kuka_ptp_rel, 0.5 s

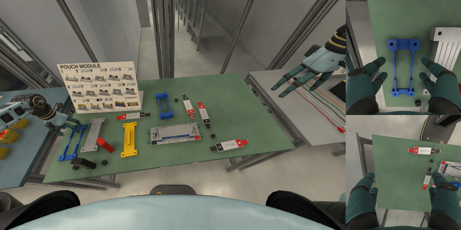R joints 90 73 -65 90 -90 115 92, 449 -439 340, 0 0 -100, -25 97 0, 112, tips 19 -66 131, 19 66 131, -19 66 131, -19 -66 131. L joints 65 78 -86 71 -88 69 -90, 429 564 59, 0 0 -100, 13 -99 0, 71, tips 19 44 131, 19 -44 131, -19 -44 131, -19 44 131. Torso joints 782. Base. Head 0 54. Camera 126 1 622, 58 0 -81, 0 -100 0

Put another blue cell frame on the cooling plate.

R: PTP_REL {A1 0.01, A2 -0.05, A3 -0.01, A4 -0.04, A5 -0.02, A6 0.01, A7 0.00}
L: PTP_REL {A1 -1.69, A2 -1.27, A3 -0.56, A4 -1.71, A5 0.53, A6 -2.21, A7 -0.58}
L: GRIP(71.7)
